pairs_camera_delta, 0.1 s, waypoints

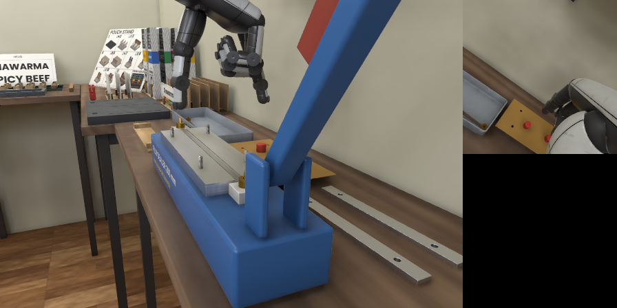R -14 -97 573, 0 95 31, 93 -11 35, 85, tips 22 -4 177, 22 141 178, 8 62 105, -14 57 93, -30 56 85. Base. Camera 205, 0 -95 -31

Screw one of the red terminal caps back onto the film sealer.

position x=+10 y=+3 z=+6 grip=-15 thumb thumb_x=+0 thumb_y=+10 thumb_z=+0 index index_x=+0 index_y=-12 index_z=+0 middle middle_x=+0 middle_y=+0 middle_z=+0 ring ring_x=+0 ring_y=+0 ring_z=+0 little little_x=+0 little_y=+0 little_z=+0 | base forward=+0 left=+0 turn_left=+0.0
